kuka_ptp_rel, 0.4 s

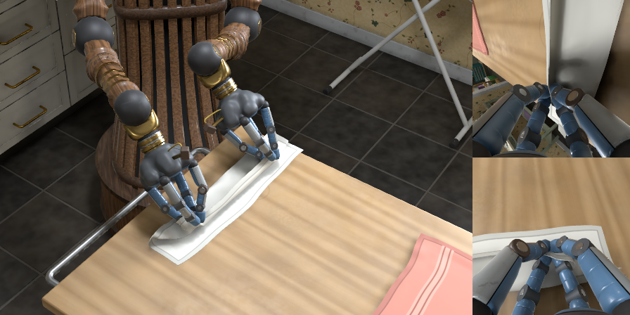R joints 3 35 -15 71 27 -63 110, 940 -48 891, 58 41 -71, 0 -87 -50, 2, tips 0 -12 180, 10 -3 178, 1 9 181, -9 1 182. L joints -19 19 -4 97 -40 -94 103, 753 159 893, 50 50 -71, 15 -86 -50, 0, tips 0 8 182, 9 -4 178, -1 -12 184, -12 1 181. Torso joints 390. Camera 2173 -187 2167, -74 14 -66, 16 99 2

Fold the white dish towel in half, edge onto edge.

R: PTP_REL {A1 -0.08, A2 0.28, A3 -0.02, A4 -0.29, A5 -0.02, A6 -0.46, A7 0.19}
R: GRIP(0.0)
L: PTP_REL {A1 -0.72, A2 -0.22, A3 -0.13, A4 3.67, A5 1.47, A6 -3.00, A7 -2.34}
